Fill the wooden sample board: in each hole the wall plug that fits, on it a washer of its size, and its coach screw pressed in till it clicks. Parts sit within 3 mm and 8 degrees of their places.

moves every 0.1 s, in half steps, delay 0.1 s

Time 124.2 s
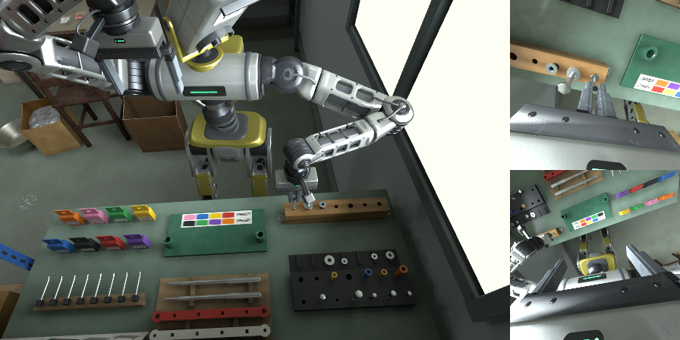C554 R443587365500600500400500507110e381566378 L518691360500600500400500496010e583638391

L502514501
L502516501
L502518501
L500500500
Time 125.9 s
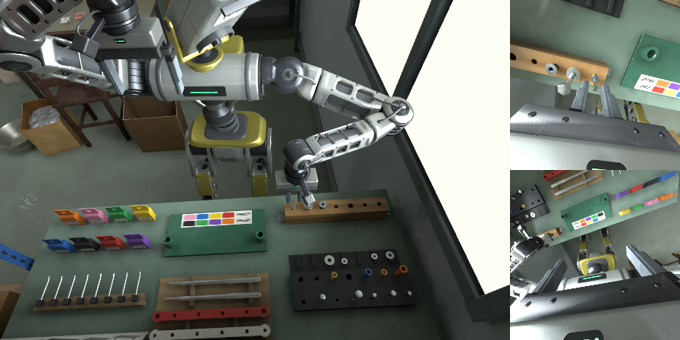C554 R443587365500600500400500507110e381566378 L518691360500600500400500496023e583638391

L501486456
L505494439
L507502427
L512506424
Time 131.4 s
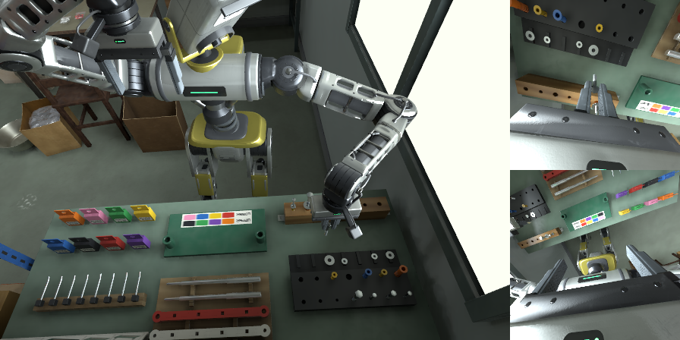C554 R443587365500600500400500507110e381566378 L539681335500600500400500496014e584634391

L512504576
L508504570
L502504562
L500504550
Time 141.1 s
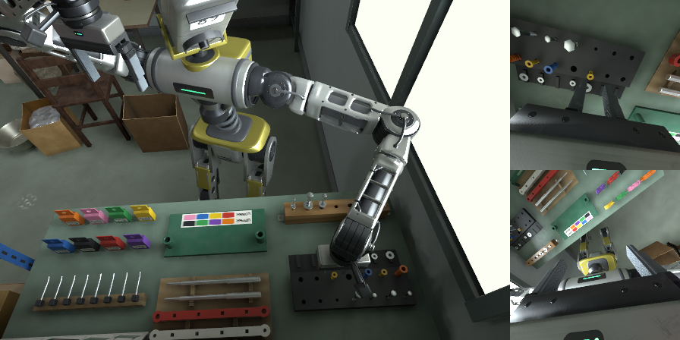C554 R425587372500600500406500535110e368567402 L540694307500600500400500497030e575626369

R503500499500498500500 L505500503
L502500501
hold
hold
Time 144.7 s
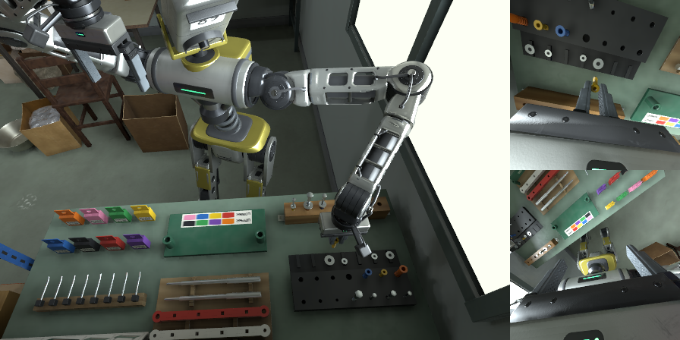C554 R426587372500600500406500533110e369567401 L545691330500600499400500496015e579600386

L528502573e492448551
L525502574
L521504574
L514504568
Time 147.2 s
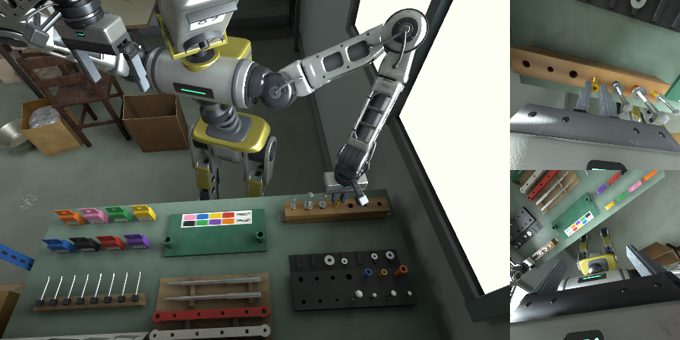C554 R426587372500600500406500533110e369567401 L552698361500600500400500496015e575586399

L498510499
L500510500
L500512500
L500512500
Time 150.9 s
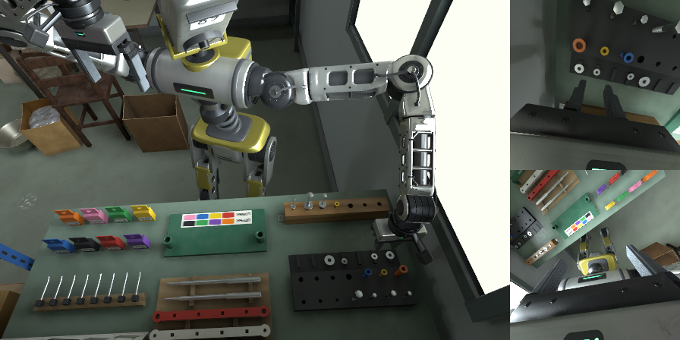C554 R426587372500600500406500533110e369567401 L579697322500600500400500496033e580605385

L531508453
L518508462
L508506473
L502504486
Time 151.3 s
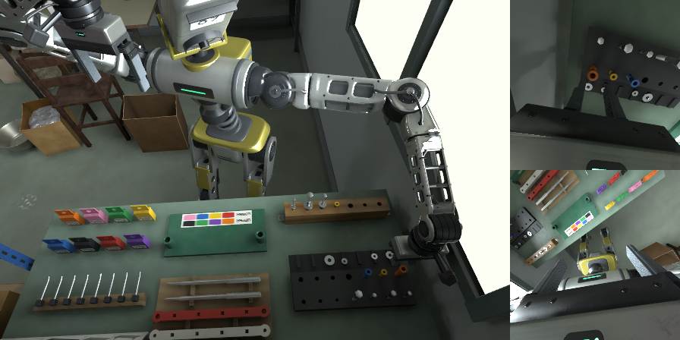C554 R426587372500600500406500533110e369567401 L587698312499600501400499496033e579615378

L501502494500498500500
hold
hold
L503504499
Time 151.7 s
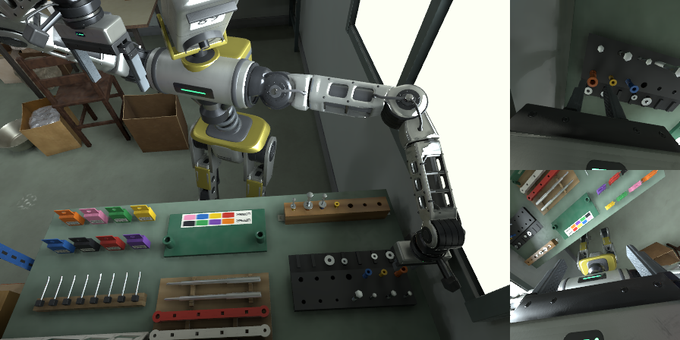C554 R426587372500600500406500533110e369567401 L587699310499600501400499495033e579617376

L505510498
L505518498
L505522498
L503520499
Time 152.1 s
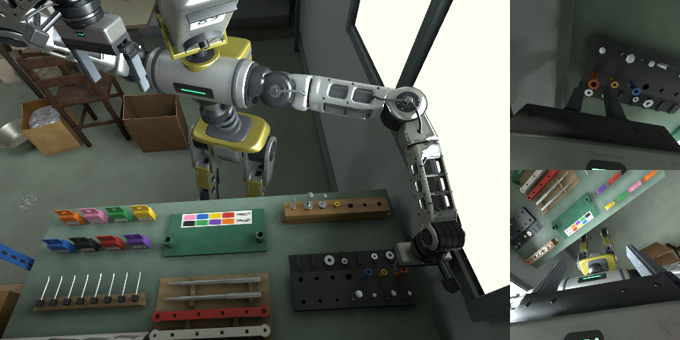C554 R426587372500600500406500533110e369567401 L588701310500600501400500495033e578619375

L501512498
hold
L500502500
L500500500500500500467
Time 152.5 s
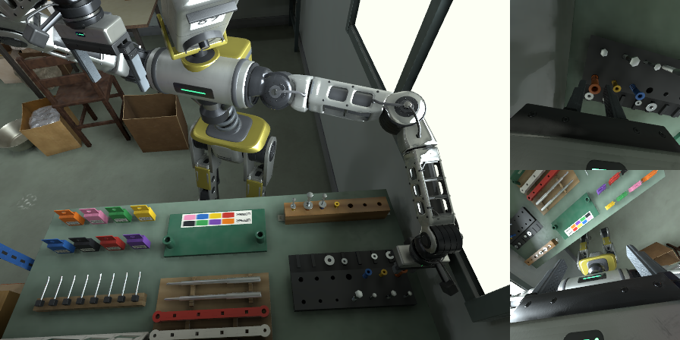C554 R426587372500600500406500533110e369567401 L589704309500600501400500495033e578620375

hold
hold
hold
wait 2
L500494500
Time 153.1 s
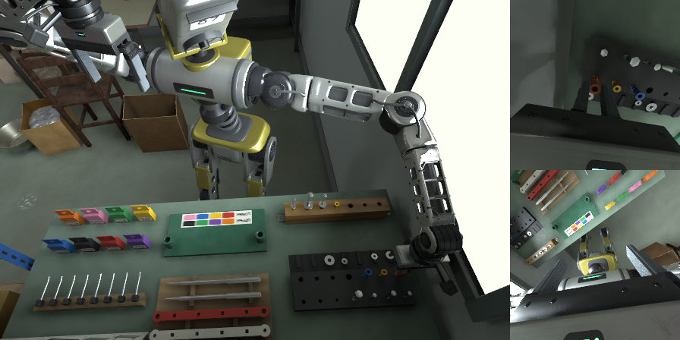C554 R426587372500600500406500533110e369567401 L589704309500600501400500495020e578620375

L500484500
L500472500
L500464500
L500454504
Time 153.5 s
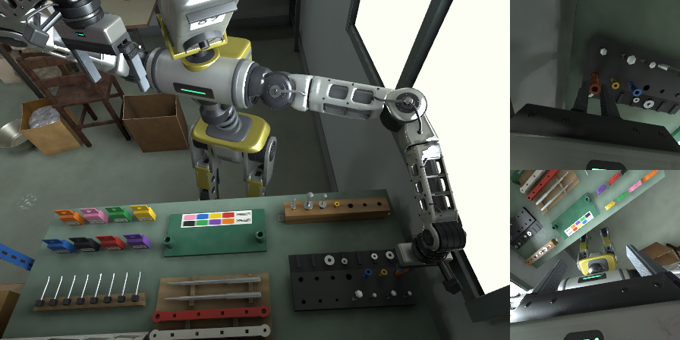C554 R426587372500600500406500533110e369567401 L589698309500600501400500495020e579618376

L499446511
L496450531
L493460552
L488474565500500500500
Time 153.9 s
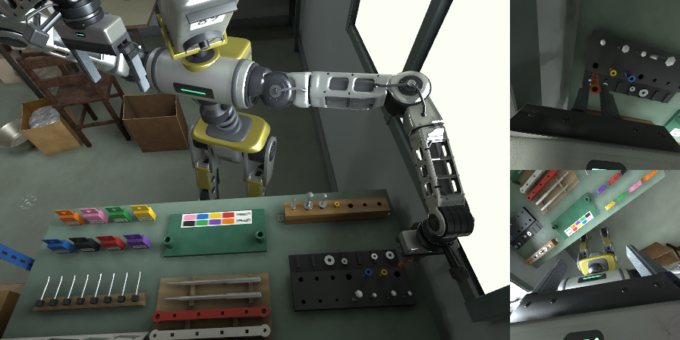C554 R426587372500600500406500533110e369567401 L588689314500600500400500495020e580611380

L479486569e501448555
L467496566
L459498560
L455500559
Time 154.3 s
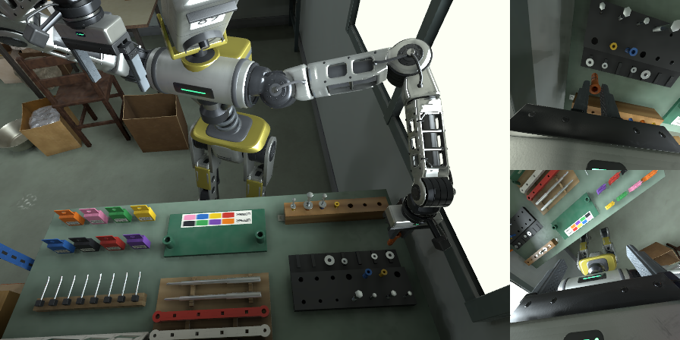C554 R426587372500600500406500533110e369567401 L581686330500600500400500495020e579597394

L451500557
L451500557
L453500558
L459502560
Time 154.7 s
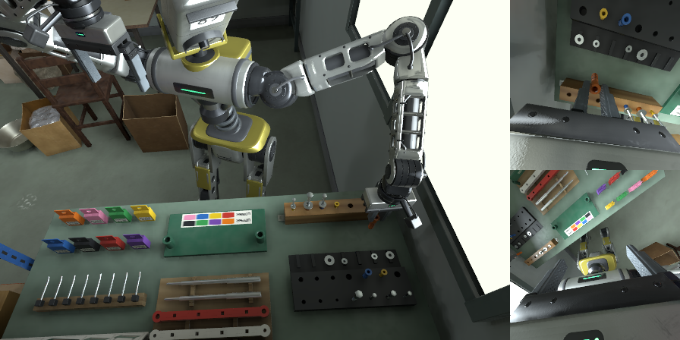C554 R426587372500600500406500533110e369567401 L572686341500600500400500495020e577591400

L464504563
L474506561
L484506554
L492506545500500500500
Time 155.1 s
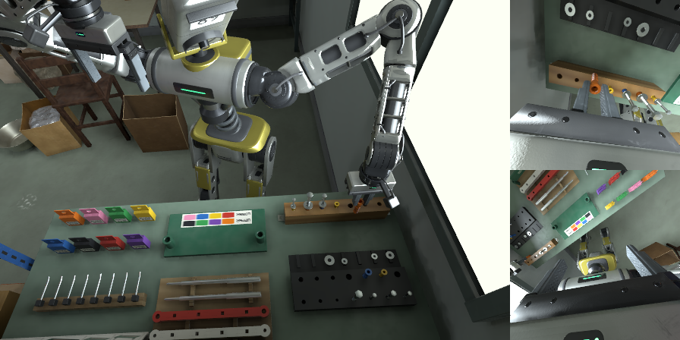C554 R426587372500600500406500533110e369567401 L565687355500600500400500495020e574584407

L497504534
L500502524
L500500515
hold
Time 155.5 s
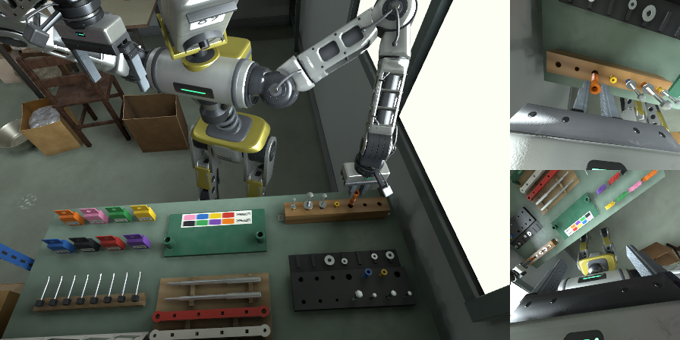C554 R426587372500600500406500533110e369567401 L564688362500600500400500495020e572581412

hold
hold
L501504498
L499508497
L499510497
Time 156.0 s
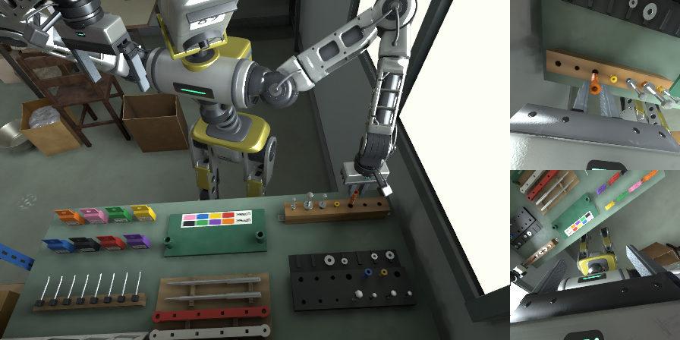C554 R426587372500600500406500533110e369567401 L564688362500600500400500495020e572581412

L501510498
L501510498
L500510500
L500510500
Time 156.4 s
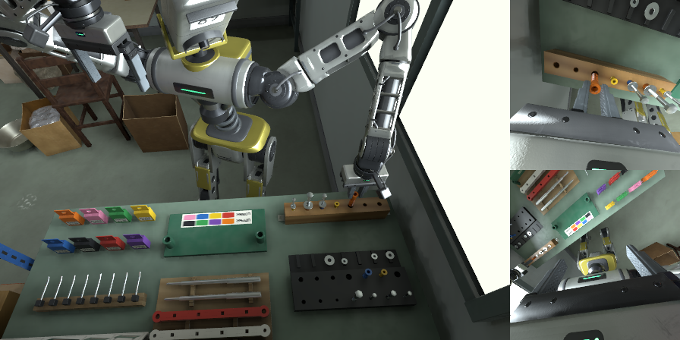C554 R426587372500600500406500533110e369567401 L564690362500600500400500495020e572582410

L500510500
L500510500
L500510500
L500510500
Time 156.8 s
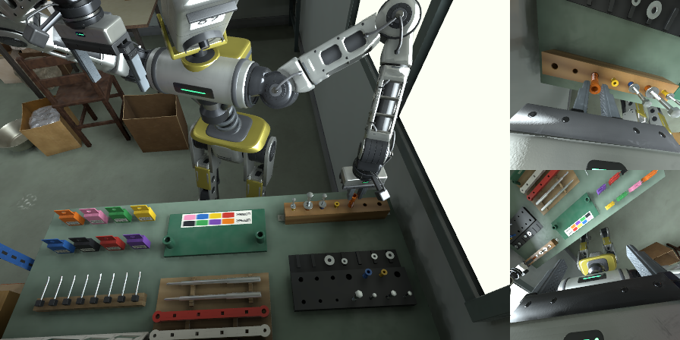C554 R426587372500600500406500533110e369567401 L564693362500600500400500495020e573583408

L500510500
L500510500
L500510500
L500510500
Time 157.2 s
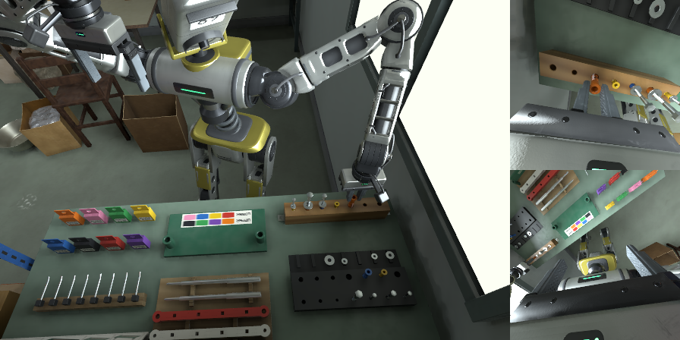C554 R426587372500600500406500533110e369567401 L564695362500600500400500495020e574584407

L500510500
L500510500
L500510500
L500510500
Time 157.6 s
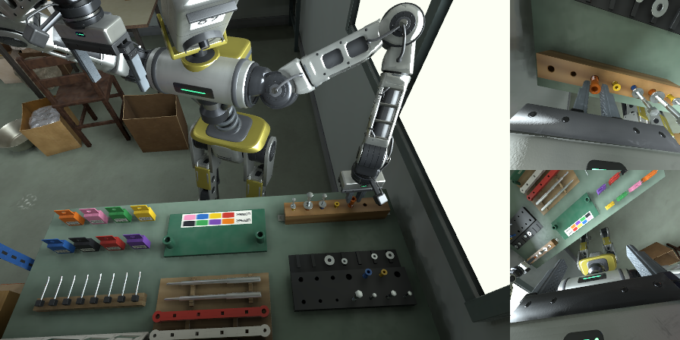C554 R426587372500600500406500533110e369567401 L564697361500600500400500495020e575586405

L500510500
L500510500
L500510500
L500510500
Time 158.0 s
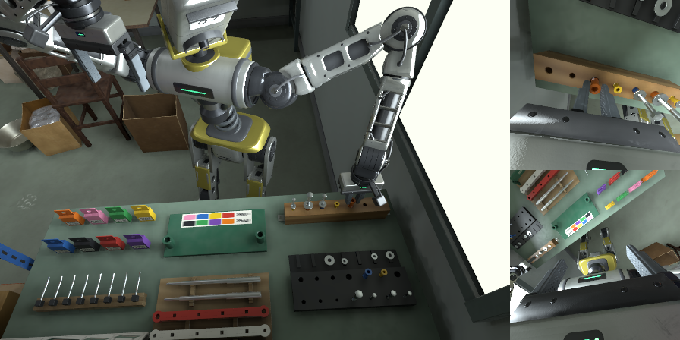C554 R426587372500600500406500533110e369567401 L564700361500600500400500495020e576587403

L500510500
L500510500
L500512500
L500512500
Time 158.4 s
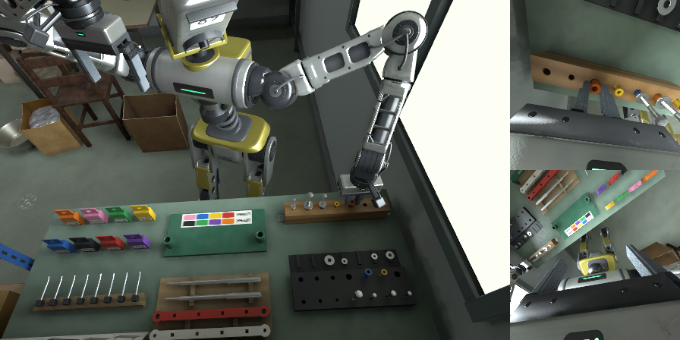C554 R426587372500600500406500533110e369567401 L564702361500600500400500495020e576588402

L499510502
L499508502
L500500500
hold
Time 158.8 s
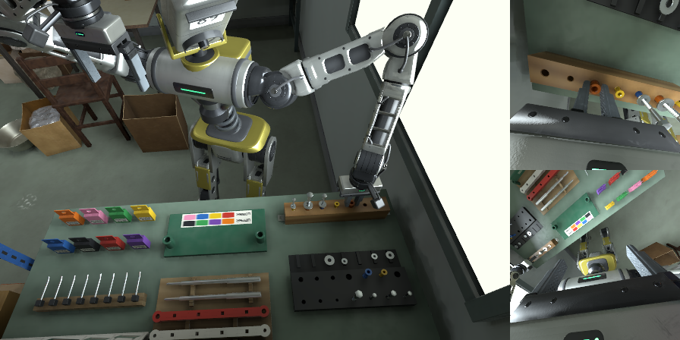C554 R426587372500600500406500533110e369567401 L564703361500600500400500495020e577589401

hold
hold
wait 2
L499500502500500500514
L499500502500500500511
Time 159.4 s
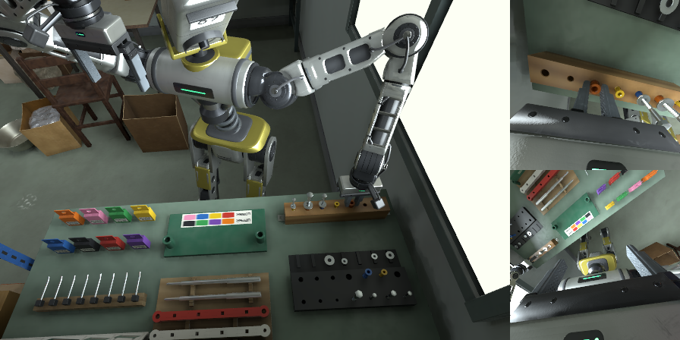C554 R426587372500600500406500533110e369567401 L564703361500600500400500495022e576589401

L500500500
hold
L501496498
L500488500
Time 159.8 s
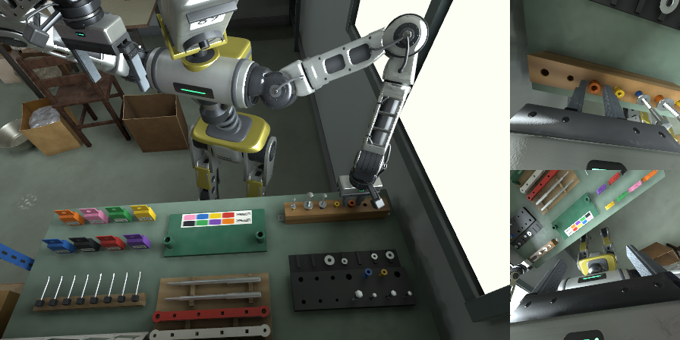C554 R426587372500600500406500533110e369567401 L564703362500600500400500495031e576589401

L501480494
L500472480
L502474463
L504486444
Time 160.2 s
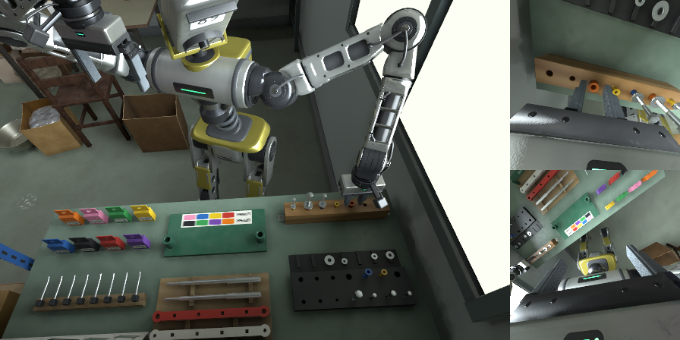C554 R426587372500600500406500533110e369567401 L564698359500600500400500495031e576587403

L507498433
L512500431
L517500431500500500497
L520500432
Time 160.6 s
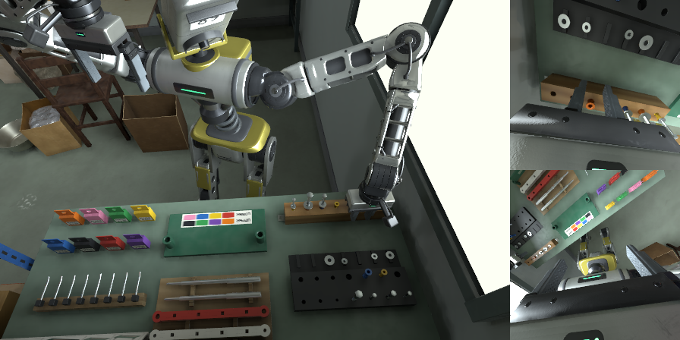C554 R426587372500600500406500533110e369567401 L566697344500600500400500495031e578593397

L522500433
L525500432
L525500432
L524500434
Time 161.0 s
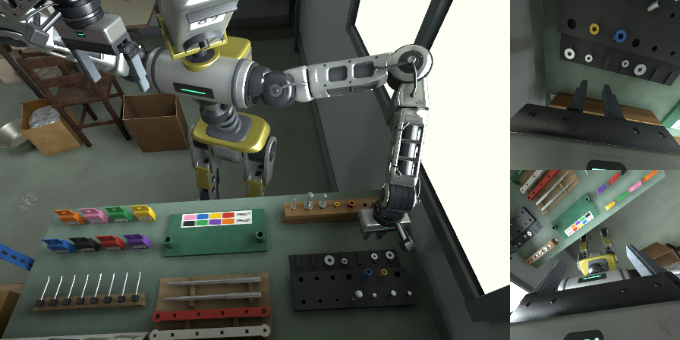C554 R426587372500600500406500533110e369567401 L571697329500600501400500495028e580601390

L523504436
L521514437
L515522443
L509528458
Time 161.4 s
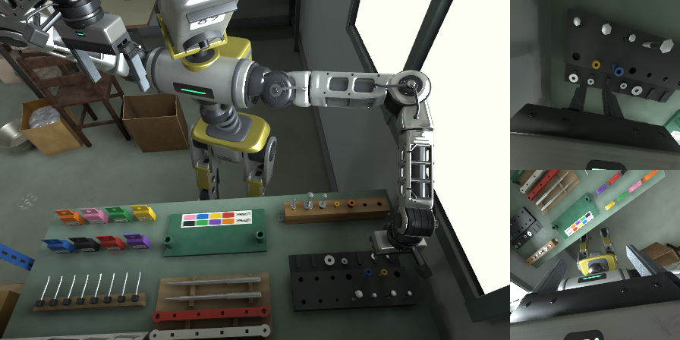C554 R426587372500600500406500533110e369567401 L576699315500600501400500495028e580611381

L504526473
L503518484
L502510492
hold
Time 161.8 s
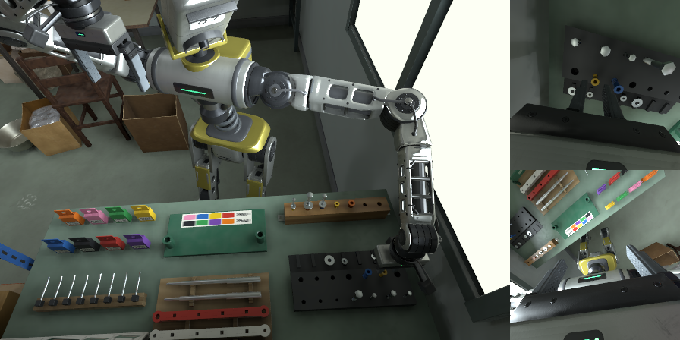C554 R426587372500600500406500533110e369567401 L577704310500600500400500495028e578619375

L500502500
hold
hold
L500504500
L500510500
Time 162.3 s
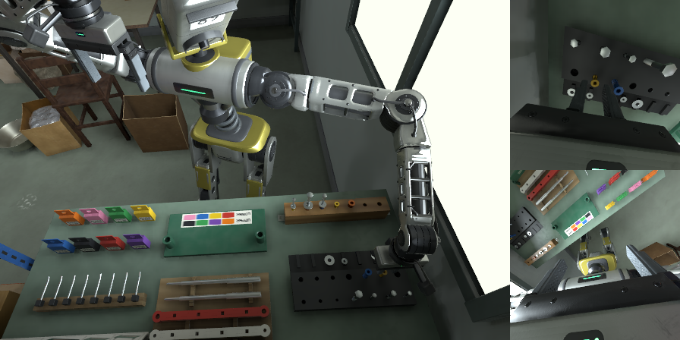C554 R426587372500600500406500533110e369567401 L577704310500600500400500495028e578619375

L501516498
L501520498
L500516500
L499510502
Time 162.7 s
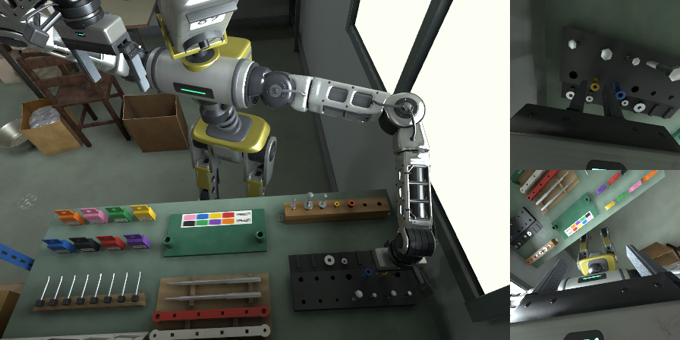C554 R426587372500600500406500533110e369567401 L577708309500600500400500495028e578621374

L500504500
hold
hold
L500500500500502500472
hold
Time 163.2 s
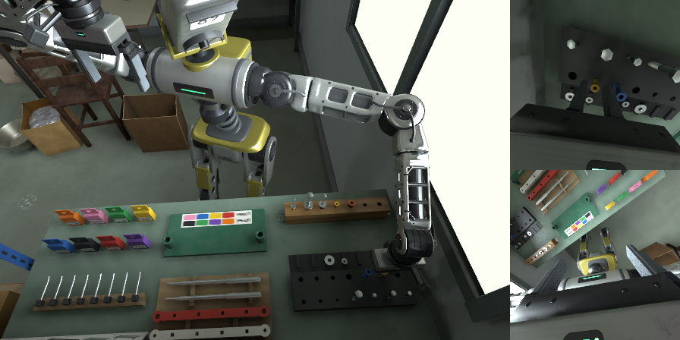C554 R426587372500600500406500533110e369567401 L577708309500600500400500495028e578621374

hold
hold
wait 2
L500494500
L500484500
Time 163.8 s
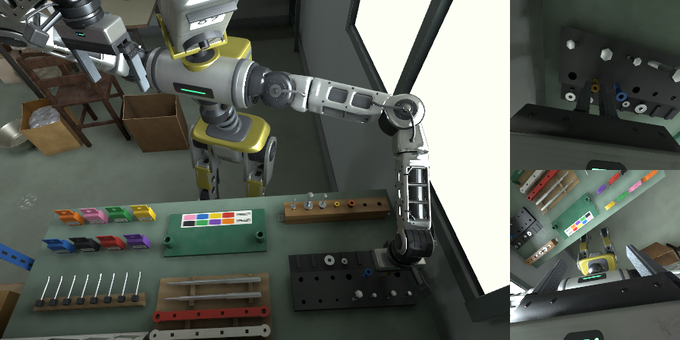C554 R426587372500600500406500533110e369567401 L577708309500600500400500496015e578621374

L500472500
L500462500
L498452504
L499444513
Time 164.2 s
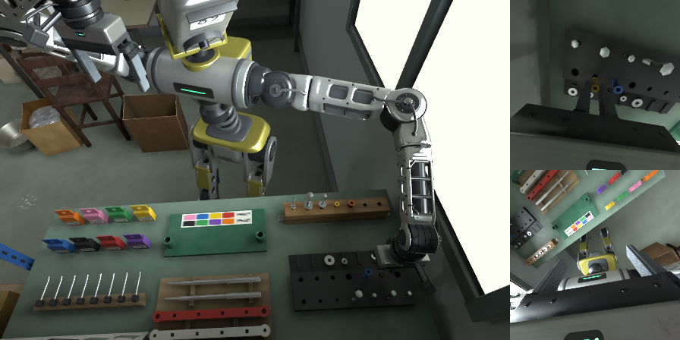C554 R426587372500600500406500533110e369567401 L577701309500600500400500496015e578619375

L497450534
L494462555
L494478570
L496490575e502448554
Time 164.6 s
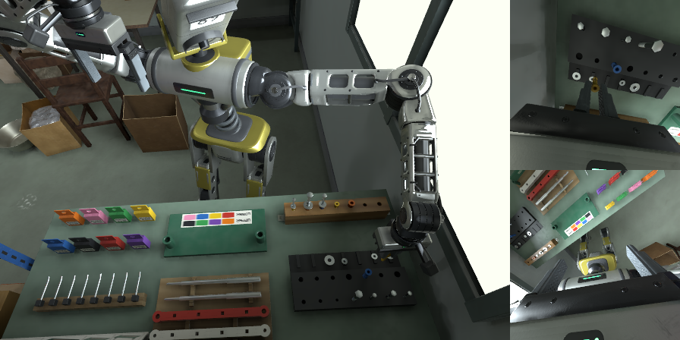C554 R426587372500600500406500533110e369567401 L576691320500600500400500496015e580605386

L495496577e499454555
L496500575
L499502577
L500502575
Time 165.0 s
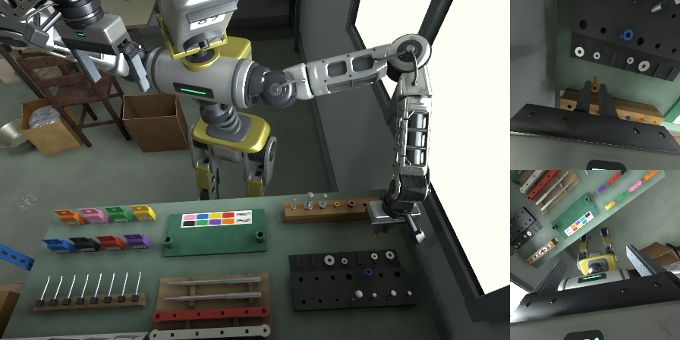C554 R426587372500600500406500533110e369567401 L575691335500600500400500496015e579598394

L500502575
L499502574
L499504568
L499506559
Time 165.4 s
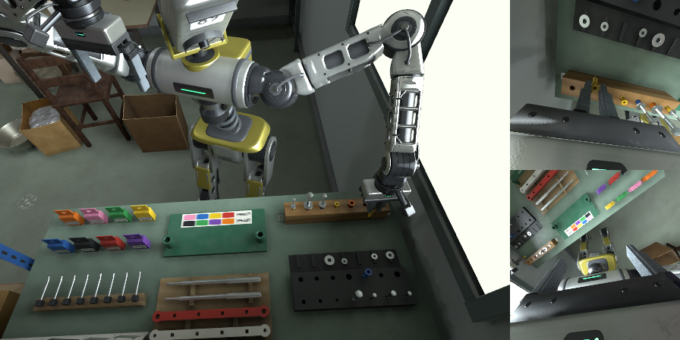C554 R426587372500600500406500533110e369567401 L575692353500600500400500496015e576588407

L498506547500498500500
L498504537
L499502526
L500502515
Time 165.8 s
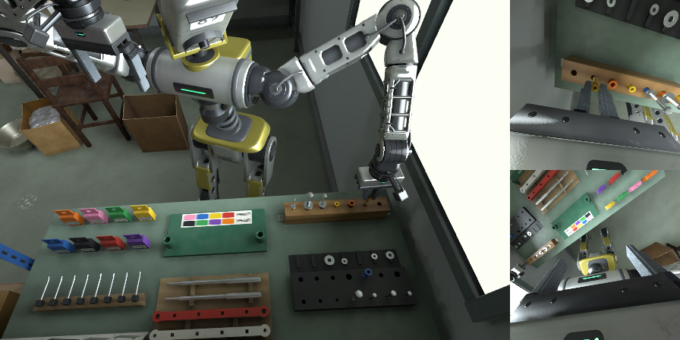C554 R426587372500600500406500533110e369567401 L575693362500600500400500495015e574585410

hold
hold
L500500500
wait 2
L504502497
L507504494
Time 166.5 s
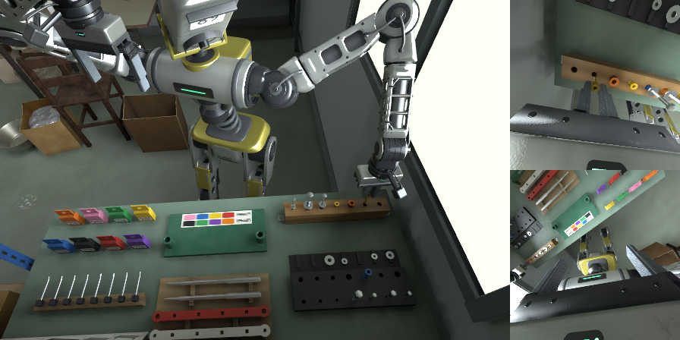C554 R426587372500600500406500533110e369567401 L575693363500600500400500495015e574584411

L504508495
L503510499
L503510499
L500510500
